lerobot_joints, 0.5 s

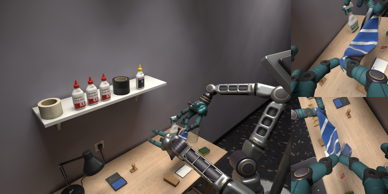R joints 40 -45 -45 118 0 63 22, 21 -647 1243, 54 -16 -83, -37 -93 -6, 0, tips 0 -17 233, 37 124 232, 0 10 236, -37 125 232. L joints -22 74 69 84 -35 43 23, 249 -640 1220, -49 -68 -55, -58 72 -37, 0, tips 0 17 233, 37 -125 232, 0 -10 236, -37 -124 232. Torso joints 62. Camera 1111 103 2103, -60 -68 -42, -75 66 -1
{"right_j1.pos": 39.7, "right_j2.pos": -44.7, "right_j3.pos": -45.3, "right_j4.pos": 118.2, "right_j5.pos": -0.3, "right_j6.pos": 62.6, "right_j7.pos": 21.9, "right_grip.pos": 0, "right_thumb_x.pos": 0.0, "right_thumb_y.pos": -17.2, "right_thumb_z.pos": 232.6, "right_index_x.pos": 36.8, "right_index_y.pos": 123.9, "right_index_z.pos": 231.9, "right_middle_x.pos": 0.0, "right_middle_y.pos": 10.1, "right_middle_z.pos": 235.6, "right_ring_x.pos": -36.8, "right_ring_y.pos": 124.5, "right_ring_z.pos": 232.2, "left_j1.pos": -21.7, "left_j2.pos": 74.1, "left_j3.pos": 69.1, "left_j4.pos": 83.9, "left_j5.pos": -34.7, "left_j6.pos": 43.0, "left_j7.pos": 22.6, "left_grip.pos": 0, "left_thumb_x.pos": 0.0, "left_thumb_y.pos": 16.8, "left_thumb_z.pos": 232.9, "left_index_x.pos": 36.8, "left_index_y.pos": -124.8, "left_index_z.pos": 232.2, "left_middle_x.pos": 0.0, "left_middle_y.pos": -10.3, "left_middle_z.pos": 236.2, "left_ring_x.pos": -36.8, "left_ring_y.pos": -123.9, "left_ring_z.pos": 232.2, "t1.pos": 62.4}

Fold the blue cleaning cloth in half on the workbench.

{"right_j1.pos": 28.4, "right_j2.pos": -56.0, "right_j3.pos": -57.4, "right_j4.pos": 129.6, "right_j5.pos": -0.5, "right_j6.pos": 50.6, "right_j7.pos": 7.2, "right_grip.pos": 0, "right_thumb_x.pos": 0.0, "right_thumb_y.pos": -8.0, "right_thumb_z.pos": 228.8, "right_index_x.pos": 36.9, "right_index_y.pos": 123.9, "right_index_z.pos": 231.8, "right_middle_x.pos": 0.0, "right_middle_y.pos": -4.3, "right_middle_z.pos": 229.7, "right_ring_x.pos": -36.9, "right_ring_y.pos": 124.8, "right_ring_z.pos": 231.7, "left_j1.pos": -29.6, "left_j2.pos": 66.5, "left_j3.pos": 68.3, "left_j4.pos": 73.2, "left_j5.pos": -37.7, "left_j6.pos": 60.7, "left_j7.pos": 13.7, "left_grip.pos": 0, "left_thumb_x.pos": 0.0, "left_thumb_y.pos": 6.6, "left_thumb_z.pos": 229.1, "left_index_x.pos": 36.9, "left_index_y.pos": -124.5, "left_index_z.pos": 232.3, "left_middle_x.pos": 0.0, "left_middle_y.pos": 5.0, "left_middle_z.pos": 229.5, "left_ring_x.pos": -36.9, "left_ring_y.pos": -124.5, "left_ring_z.pos": 232.3, "t1.pos": 62.4}
